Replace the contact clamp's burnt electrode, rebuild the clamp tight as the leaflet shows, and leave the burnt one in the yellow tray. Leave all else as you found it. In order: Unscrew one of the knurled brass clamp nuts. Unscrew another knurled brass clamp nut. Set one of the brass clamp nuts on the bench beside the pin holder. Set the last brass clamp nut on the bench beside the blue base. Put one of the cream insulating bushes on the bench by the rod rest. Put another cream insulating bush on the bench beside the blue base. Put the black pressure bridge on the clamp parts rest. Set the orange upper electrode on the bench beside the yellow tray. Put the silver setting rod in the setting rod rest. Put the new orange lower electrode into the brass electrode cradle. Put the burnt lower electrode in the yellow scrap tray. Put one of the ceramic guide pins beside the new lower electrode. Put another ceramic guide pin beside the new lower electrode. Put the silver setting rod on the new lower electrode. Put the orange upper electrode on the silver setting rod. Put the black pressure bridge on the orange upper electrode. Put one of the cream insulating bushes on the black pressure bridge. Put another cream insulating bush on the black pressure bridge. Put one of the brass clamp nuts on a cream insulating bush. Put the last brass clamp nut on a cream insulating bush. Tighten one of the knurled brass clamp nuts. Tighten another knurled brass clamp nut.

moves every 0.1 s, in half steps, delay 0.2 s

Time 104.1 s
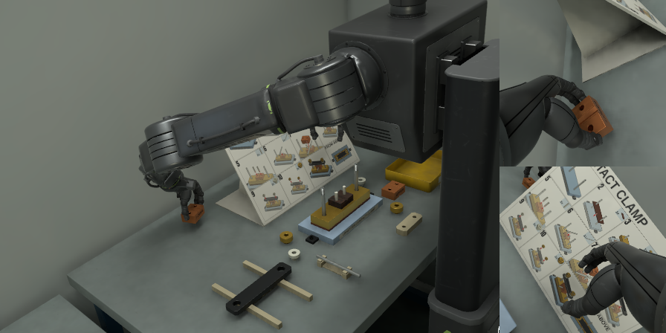C529 R532667591497600501408497540055t513505605i520573605m505573606r491534555l482533550e615591615 L440692555498600497459496409048t513493605i521432606m506432605r492466550l482467545e450607477

L555464403500544498500r500499498l500499499e489472421
L548474414500540498500e495482434
L541482430500532498500e497488452
L526490456500520498500
Lr499499499l500499499
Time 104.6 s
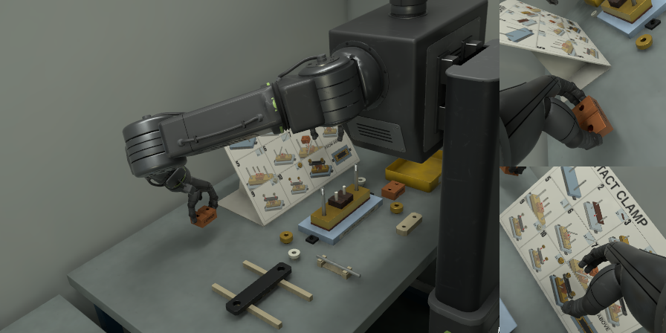C529 R532667591497600501408497540055t513505605i520573605m505573606r491534555l482533550e614591615 L450685536497600498435496424048t513493605i521432606m506432605r492465548l482466543e448600461

hold
hold
hold
L502496498
hold
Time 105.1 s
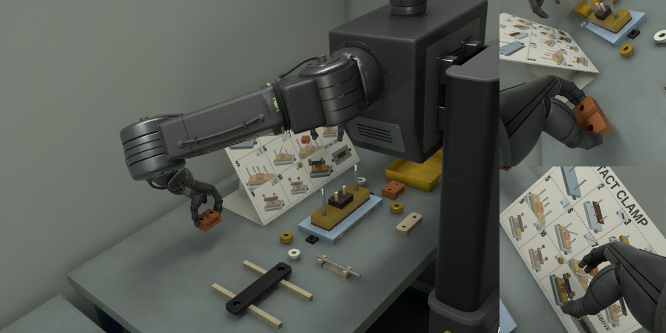C529 R532667591497600501408497540055t513505605i520573605m505573606r491534555l482533550e614591615 L451685534498600498432497427048t513493605i521432606m506432605r491465547l482465543e448600459

hold
L502496498
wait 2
L504496497 B497499500
Lt503472494r500499500 B487495500
B474489500
B462484500
B453480500
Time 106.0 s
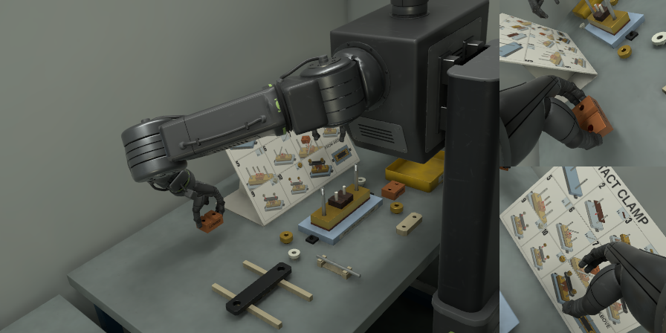C529 R536667590498600501408497540055t513505605i520573605m505573606r491534555l482533550e620591613 L455686532498600498432497427048t513493605i521432606m506432605r491464547l482465543e453599456

B447478500
L502496500 B446477500
B448478500
B453480501
B462484501
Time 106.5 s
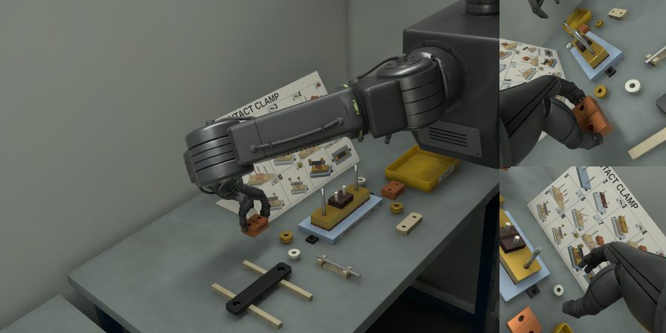C529 R566667579497600502408496540055t513505605i520573605m505573606r491534555l482533550e648591603 L486684521498600498432497427048t514493604i521432605m506432605r491464547l482465543e482600446

B474489500
B487494499
hold
hold
hold
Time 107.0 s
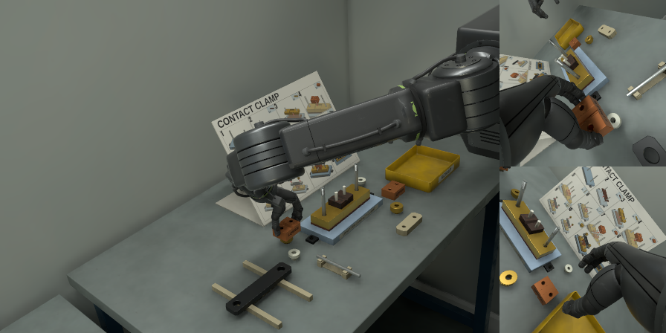C529 R579667574497600502408496540055t513505605i520573605m505573606r491534555l482533550e661591598 L499684517497600498432497427048t514493604i521432605m506432605r491464547l482465543e494600442

hold
hold
hold
hold
hold
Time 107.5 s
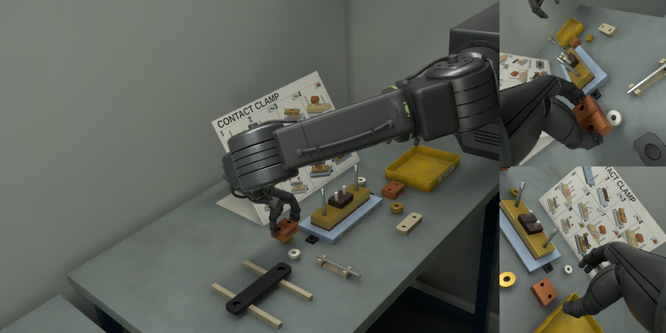C529 R578667574497600502408497540055t513505605i520573605m505573606r491534555l482533550e661591598 L498685517498600498432497427048t514493604i521432605m506432605r491464547l482465543e494600442

hold
hold
hold
R480496485500506500500t500501500m500499500
R452496473500512500500t500503500i500499500
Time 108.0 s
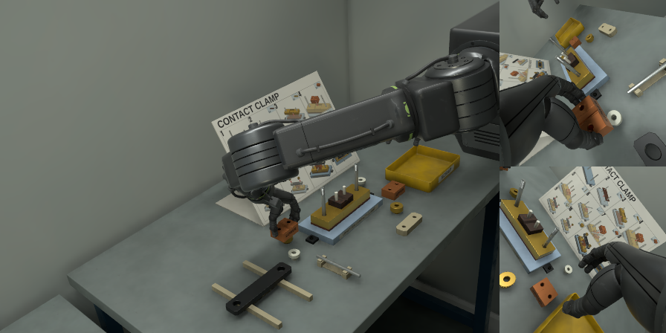C529 R578667575497600501408497540055t513505605i520573605m505573606r491534555l482533550e661591598 L498685517498600498432497427048t514493604i521432606m506432605r491464547l482465543e494600442

R419498457500518500500t500511500i500495500m500494499r500500499l500500499
R398502448500522500500t500502500i500499500m500499500r500499500l500499500e348526507 Lt501472495i498515497
R386506439500526502500t500511499i500494500m500494499r500500499l500500499e331534492
R384512438500528502500t500496500i500501500m500501500r500500501l500500501e333538475
R388524437500526502500m500501500e345544459
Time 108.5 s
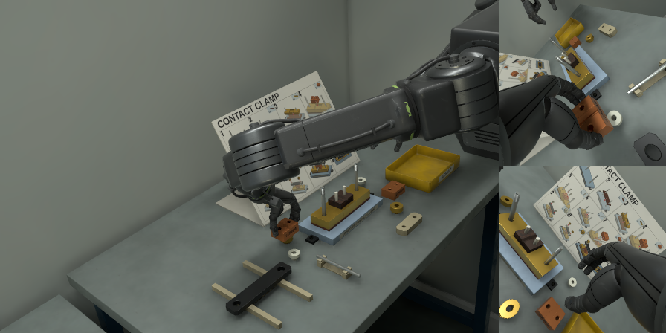C529 R558668565498600502416497553042t513514604i520569606m505568605r491534555l482533549e635596600 L497685517498600498432497427048t514493604i520432605m506432605r491464547l482465543e494600442

R394538438500524502500i500502500e347530445
R408556446500522502500e358516437
R423570458502518502500e386522437
R450580475502512502500e428538448
R474582486e462546461
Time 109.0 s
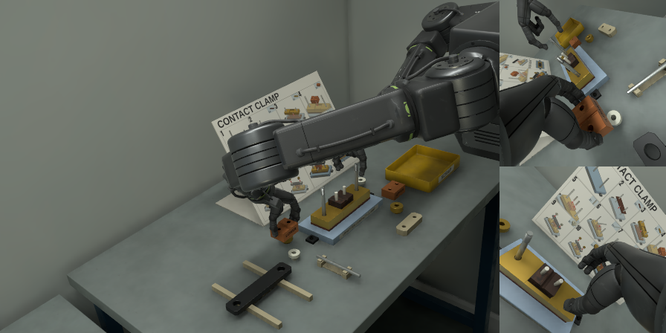C529 R538677555498600502425497566050t513508605i520571606m505570605r491534556l482533550e604602590 L497685517498600498432497427048t514493604i520432605m506432605r491464547l482465543e494600442

R493572495
R502556500
R504534501
hold
hold
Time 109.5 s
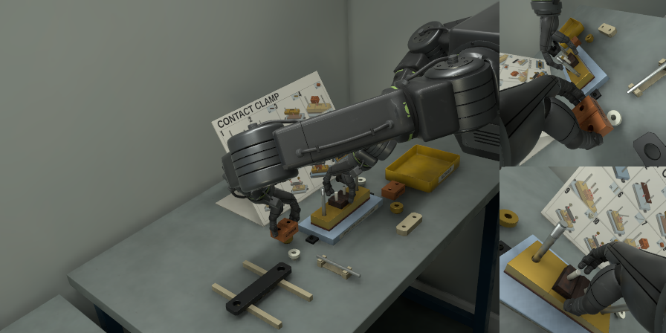C529 R534691553498600503427496568050t513508605i520571606m505570605r491534556l482533550e598611583 L498685517498600498432497427048t514493604i520432605m506432605r491464547l482465543e494600442

hold
R504500501
hold
R504500501500502500500t500505500i500495500m500495500
R502502502
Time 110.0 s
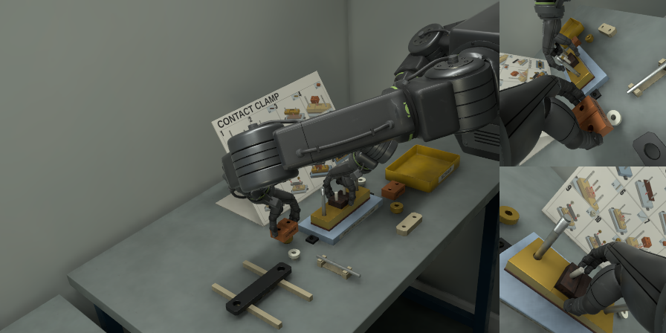C529 R534692553497600503427496568050t513508605i520571606m505570605r491534556l482533550e599611583 L497685517498600498432497427048t514493604i520432605m506432605r491464547l482465543e494600442

R502502502m500495500 Lt500472495m499514496
Rt500504500i500495500m500495500
R504502501t500504500i500495500m500495500
Rt500504500i500494500m500495500
Rt500501500i500499500m500499500
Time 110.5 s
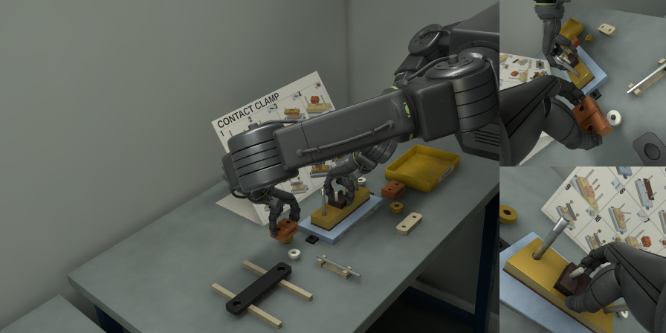C529 R534692553498600503427496569038t513513605i520564606m505564606r491534555l482533550e599611583 L497685517498600498432497427048t512493604i520432605m505432605r491464547l482465543e494600442

R504502501t500511498i500495499m500495498r500500499l501500499
Rt501522495i499490498m499490497r500500498l501500498
Rt502528492i499486496m499487495r500500498
Rr500500498l501500498 L509484505
Rt502527492i498485496m500485495r500500498l501500498 L518464516
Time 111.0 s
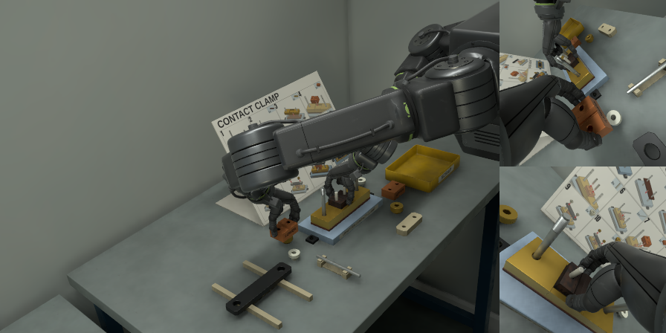C529 R534692553498600503427496569035t513515604i520562605m505563605r491534554l482533549e599612583 L497685517498600498432497427048t512493604i520432605m505432605r491464547l482465543e494600442

R504490501r500500498 L535444531
R504472501r500500498l500500498 L553430549
R504444501t501524494i499487498m499488497r500500498l500500498e502466516 L570424563e492458544
R507418503t502527492i499486497m499487496r500500498e505450522 L579426572e492456560
R515400508t502528492m499486496r500500498l500500498e506424529 L586436577e498462573
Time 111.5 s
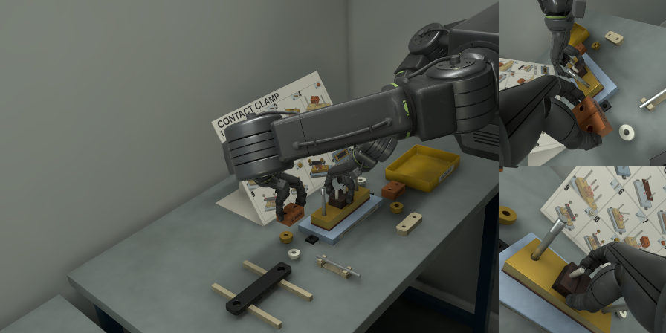C529 R534689553498600503427497569034t513515605i520562605m506562605r492534551l482533546e599609585 L505674524498600498432497427048t512493604i520432605m505432605r491464547l482465543e493594445

R529388518r500501498e513402535 L588448580e506470584
R545396530l500501498e525388537 L588466582t503471495i499514498e509480592
R563414544e546400540 L588486580e518490598
R581440557e577426546 L581512573e521506594
R597464569m500486495r500501499l500501499e608458547 L569538561e524520583
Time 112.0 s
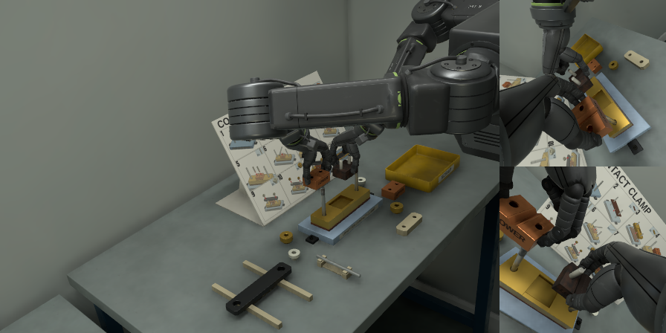C529 R541668558497600503427496569034t513515605i520562605m505562606r492534548l482534543e604590592 L523665542498600497432496427048t513493604i520432605m505432605r491464547l482465543e494587463

R605488574 L555564547
R610508575 L541586535
R607524574500498500500e647516526 L527594520
R605534572e657536512 L514586510
R603544570e661548497 L506564501
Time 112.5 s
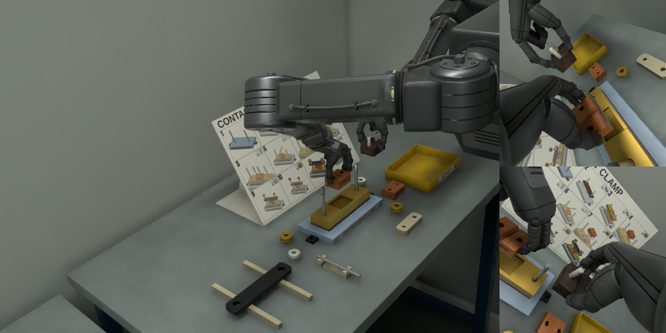C529 R565667576497600502427496568034t513515605i520562605m506562606r492535547l482535543e631586601 L535681553498600497432497427048t513493604i520432605m505432605r491464547l482465543e499596478

R603552568e653554480 L501534496500500502500
R599558569
R596564567
R590572562 L499498496
R583582557
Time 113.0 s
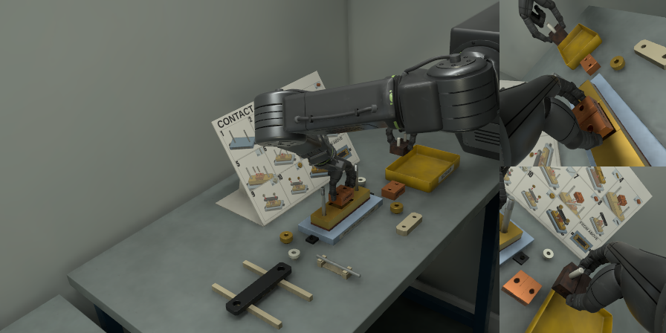C529 R586680591497600502427496568034t513515605i520562605m506562606r492535547l482535543e662595598 L535688553497600497432496427048t513493604i520432605m505432605r491464547l482465543e502602480

R571584546
R553582533
R533568518
R515550506
R504528499
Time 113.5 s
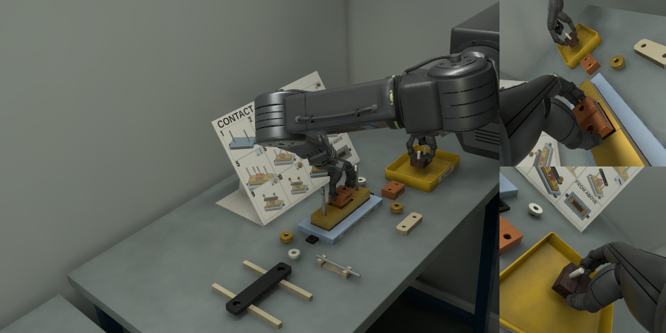C529 R598697600497600502427496568034t513515605i520562605m506562606r492535547l482535543e669600595 L535688553497600497432496427048t513493604i520432605m505432605r491464547l482465543e502602480

R501512496
hold
R502498498
hold
hold
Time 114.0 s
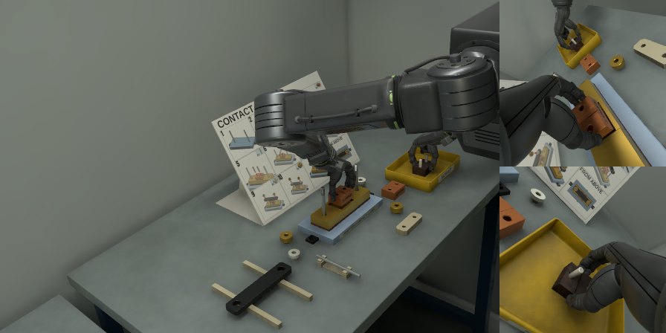C529 R599701600497600502427496568034t513515605i520562605m506562606r492535547l482535543e667603595 L535688553497600497432496427048t513493604i520432605m505432605r491464547l482465543e502602480

R500500498t502515497i499493499m499493498 L500498502
Rt500501500i499500500m500499500 L499502504
Rt500499500i500501500m500501500 L499506504502502500500
Rt500499500i500502500m500502500 L498510502
R502500498t500499500i500502500m500502500 L498508498
R502496498t500498500i500503500m500503500
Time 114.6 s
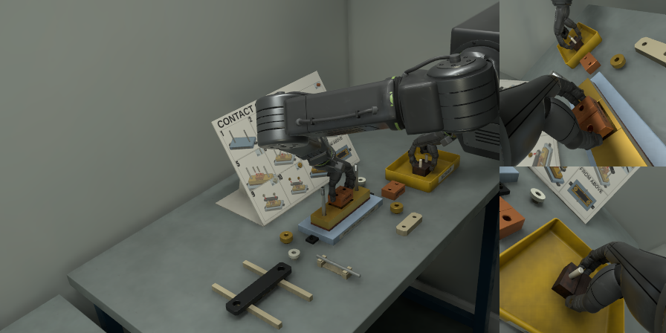C529 R599701600497600502427496568038t513512605i520563606m506563606r492535547l482535543e667603595 L535690554497600498431496428048t513493604i520432605m505432605r491464547l482465543e502604480

R502478498t500494500i500506500m500506500r500499503l500500502 L497500494
R499458496500496500500t500496500l500499503 L497500492
R495446493500484500500t500498500r500498504l501498505
R492448487502466502500r500499505l500499503 L499500492
R489464481503450504500l500500503 L503500492
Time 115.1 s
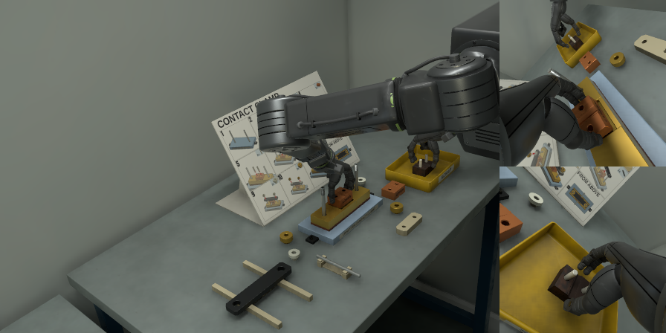C529 R598695600497600502423496564049t513508605i520570606m506570606r492534551l482533546e670600594 L534690554498600498431497428048t513493604i520432605m505432605r491464547l482465543e502605479

R489478479503444506500t500501500l500500502 L505498491
R492490485503458504500r500500502l501500503 L507498491t501472495
L507498493
L505500495
L504502497
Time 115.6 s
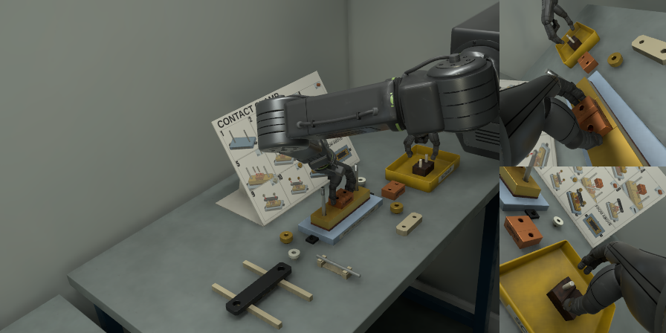C529 R597691597494600503408493539048t513509605i520570606m506570606r492533555l482533550e674596593 L535691553497600498431497428048t513493605i520432605m505432605r491464547l482465543e502604479

L502504500
L500502500
L500500500
hold
hold
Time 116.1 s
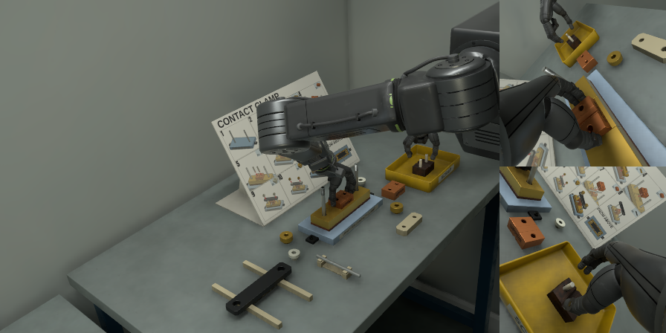C529 R596691597494600503408493539048t513509605i520570606m506570606r492533555l482533550e674596593 L535692553497600498431497428048t512493605i520432605m505432605r491464547l482465543e503606480

hold
R499510496t500504500i500496500m499494500 L500500498t500485499i499507499m500507498
R497520494 Lt499500500i499500500m500501500
R497524494t500504500i500495500 Lt500501500i500499500m500499500
R497520494t500504500i500495500m500494500 Lt500501500i500498500m500498500
R499512496t500504500i500494500m500494500 Lt500501500i500498500m500498500
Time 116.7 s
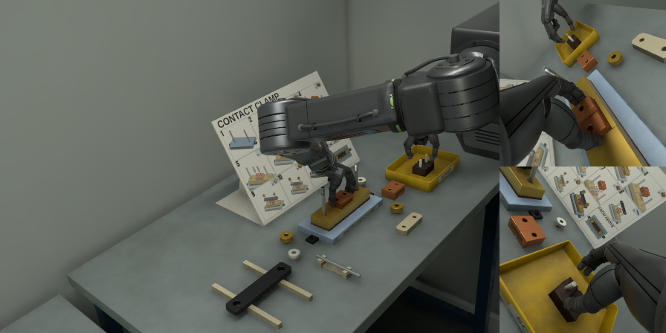C529 R596693597494600503408493539041t513512605i520566606m505565606r492533555l482533550e672598593 L535692553498600498431497428051t512495605i520431605m505432605r491464547l482465543e503606480

Rt500504500i500494500m500494500 L500496498t500502500i500497500m500497500
Rt500505500i500494500m500494500 L501480496t500505500i500493500m500492500r500502502l500501503
Rt500505500i500494500m500494500 L501458496t500503500r500501503e490466501
Rt500505500i500494500m500494500 L501438496t500501500i500496500m500496500r500502506l500502505
Rt500505500i500494500m500494500 L499424496500498500500l500500503
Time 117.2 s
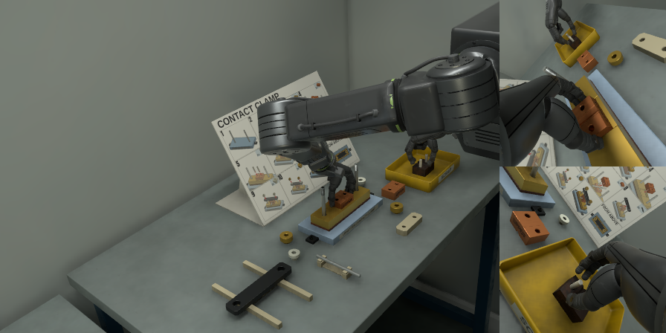C529 R596696597494600503408493539025t513518605i520557606m505556606r492533555l482533550e672599593 L535689553497600498431497428063t513500605i520425605m505424605r491465549l482466545e502604479

Rt500506500i500494500m500494500 L499422490500494500500t500499500r500500503l500500503
Rt499506500i500494500m500494500 L493424479500486500500t500499500r500500502
Rt499506499i500493499m500494499 L481432452500466500500r500500502
Rt500506499i500493499m500494499 L469442424500446498500e469424424
Rt500506500i500494500m500495500e494498503 L464456402501432496500l501500501e467472379
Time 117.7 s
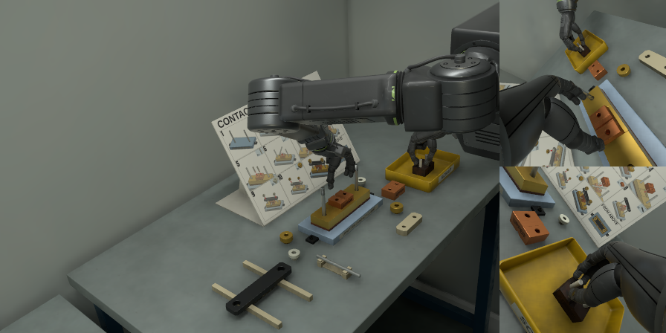C529 R596696597494600503408493539010t513526605i520549606m505548606r492533555l482533550e672599593 L534675552497600498435497424063t513499605i520423605m505423605r492466554l481466548e498588475

L463470392505422495500
Rt500501500i499499500m500500499 L458482387508416497500
Rt501503498i499498498m500499498r500501499l500500498 L451486386508412499500l500501501
Ri499498498r500500498 L449492384506410501500
R502498498t501507498i500497499m500495499r500500497l500500498 L451498386504412501500
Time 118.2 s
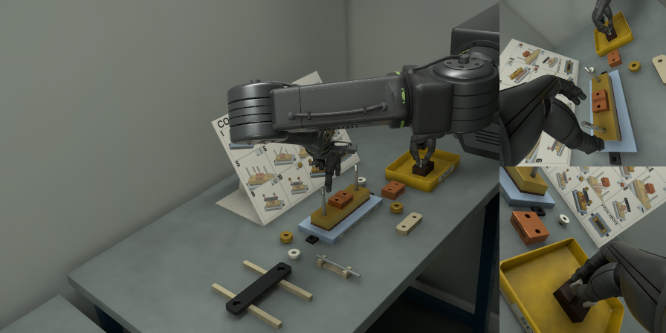C529 R596696596494600503408493539001t512529605i520543606m505543605r492533555l482533550e671599594 L526667530500600500483500401063t513498605i520423605m505423605r492466555l482466549e493592443

R502482498i500497499l500500498 L457502397504422501500e529518391
R502462498 L466504414504436501500
R499446492r500501499l500500498 L478502445502458502500
R494438483 L488502471
R480438458
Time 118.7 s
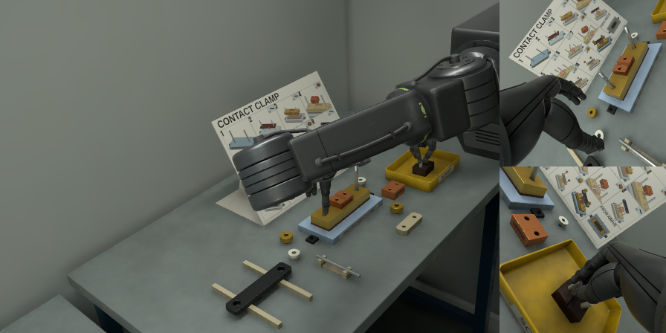C529 R596692596494600503408493539000t512529605i520541605m505541605r492533552l482533547e673596593 L516667509499600504540504408063t513498605i520423605m505423605r492466555l482467550e498597420

R466440430
R448446406
R436454394
R426464391
R416470395
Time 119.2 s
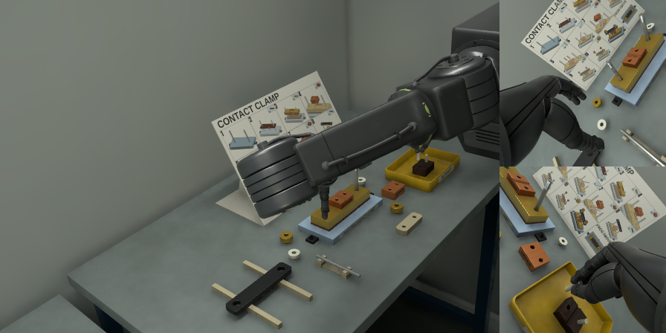C529 R589679584494600503408493539000t512530605i520541605m505541605r492534552l482533546e671595595 L515667507498600503545504411063t513498605i520423605m505423605r492466555l482467550e499597419

R407476402498500502500
R398480409 L502500498
R391488416e345536502
R385492427e343528490
R378496438e349524477
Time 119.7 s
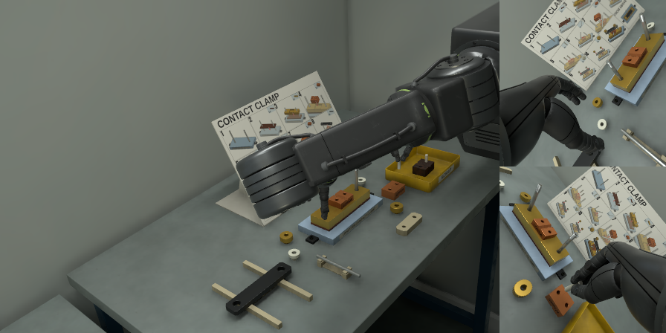C529 R567673561494600502408493539000t512530605i520541605m505541605r492534552l482533546e643603599 L515667507498600503545504411063t513498605i520423605m505423605r492466555l482467550e499597419

R374502449e362522467
R375510459e377522459
R381520470e393520455
R408530481
R442538490
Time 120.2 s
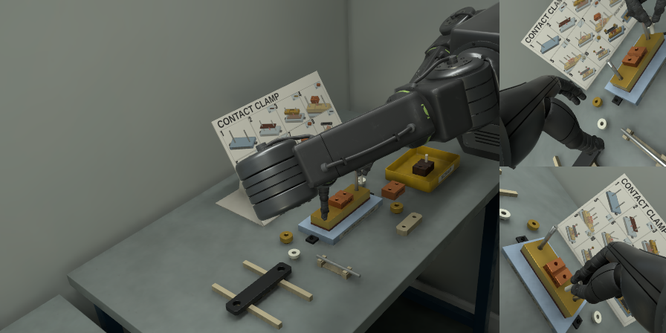C529 R542675551494600503408493539000t512530605i520541605m505541605r492534552l482533546e613608593 L515667507498600503545504411063t513498605i520423605m505423605r492466555l482467550e499597419

R473530498
R492516501
hold
hold
R502500502500502500500
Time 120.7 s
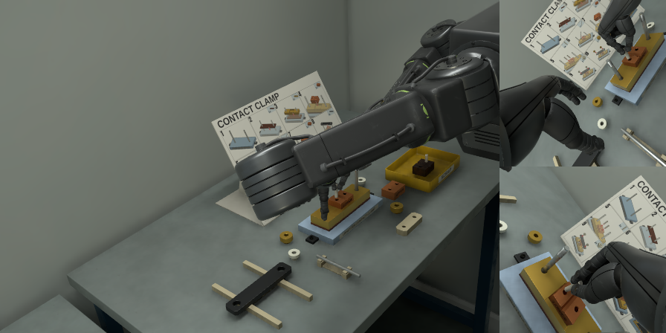C529 R531680549494600502408493539000t512530605i520541605m505541605r492534552l482533546e607611589 L515667507498600503545504411063t513498605i520423605m505423605r492466555l482467550e499597419

hold
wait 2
R504498499
R504498501 L504498501
hold
hold
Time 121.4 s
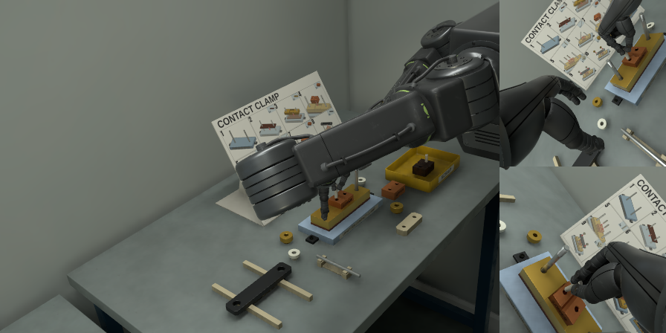C529 R531681549494600502409493540000t512530605i520541605m505541605r492534552l482533546e607611588 L515667507498600503545504411063t513498605i520423605m505423605r492466555l482467550e499597419

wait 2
Lt500501500i499498500m500504499
Lt500504500i497494500m499518494
Lt500509500i495490500m499532479
Lt500510499i494490499m500533466
Lt500508499m500522465
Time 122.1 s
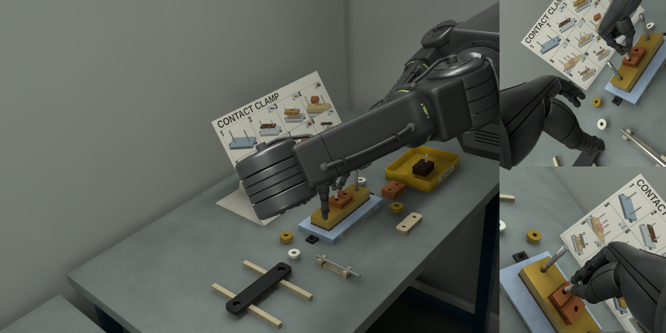C529 R531681550494600502408493540000t512530605i520541605m505541605r492534552l482533546e607611589 L515667507498600503545504411060t513505605i516415605m505449593r492466555l482467550e499597419

Lm500509481
Lm500502494
Lm500501496
R504500499 L504500501t500499501i500502501
R504502501 L504504501500508500500t500493501i500507499
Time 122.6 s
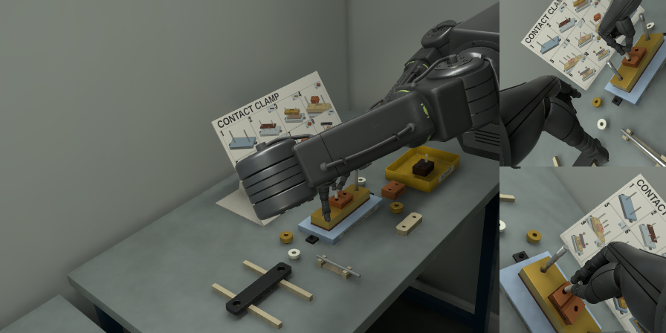C529 R531681550494600502408493540000t512530605i520541605m505541605r492534552l482533546e607611589 L515667507498600503545504411060t513510603i513413605m505463566r492466555l482467550e499597419

R505504503 L504508499500516498500t500490499i499512493
R503508504 L504512497499524496500t500488494i499512489
R502512502 L506514497501526496500i500510488
R502514502 L508516497501530496500i501510492
R502514500 L508520497501534496500i502510496
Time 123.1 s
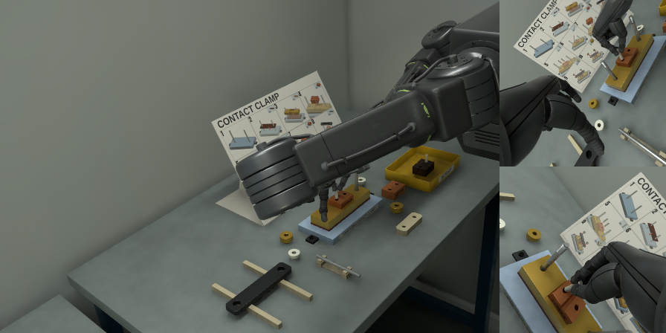C529 R531682550494600502408493540000t512530605i520541605m505541605r492534552l482533546e608612588 L516669507500600503534503406035t516493603i512429595m505464563r492466555l482467550e499596418

R502518500 L508522497499540494500t499504491i501509499
R504524499 L508526497499544494500t499500488
R504520499 L508528497499546492500t500492491
L508530497499546492500t501489494
L508530497499546492500t501490497e479470553
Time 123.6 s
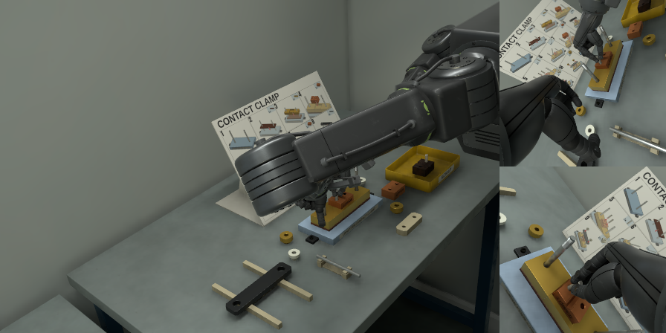C529 R531687550494600502408493540000t512530605i520541605m505541605r492534552l482533546e608615587 L517675506507600502501502400025t513490593i514440592m505464563r492466555l482467550e498594419

L508532499499546494500t500497499i500502499e476462570
L506532499497544494500t499502499i500503499m501500498r500500498l501500498e477464580
L504532499497540496500t500499500i500499500m501500500r500500501l501500500e484486561
L504532499498538498500t501497500i500499501r500500501
L508536499497540496500t501497500m500500501r500500501l500500501
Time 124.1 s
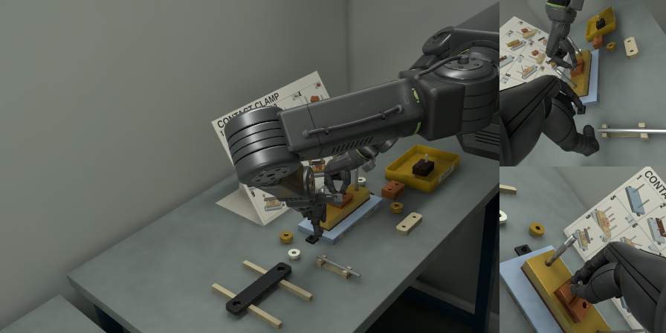C529 R531687550494600502408493540000t512530605i520541605m505541605r492534552l482533546e608615587 L518682505511599498471501404020t513485590i514442591m505464561r492466554l482467549e494588432

L510540497497542494500i500501500
L510546497497542494500t500498500i500500499
L510546499497538494500
L510544501497534496500i500499500
L508540501498526498500
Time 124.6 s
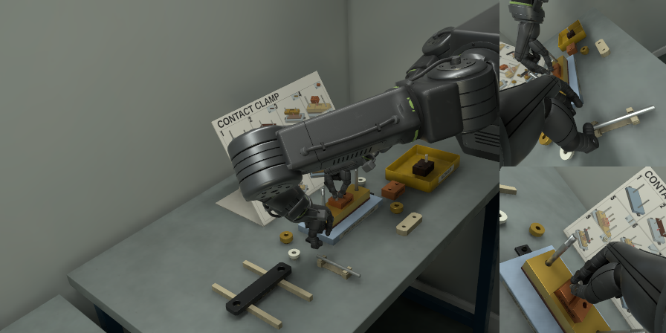C529 R532687550494600503408493540000t512530605i520541605m505541605r492534552l482533546e608615587 L519691505513599492444500417016t514481591i514441591m505464562r492466556l482467550e495600435

L506534499498518498500
L504530497498512500500
L504528499500510500500
L504524499
hold
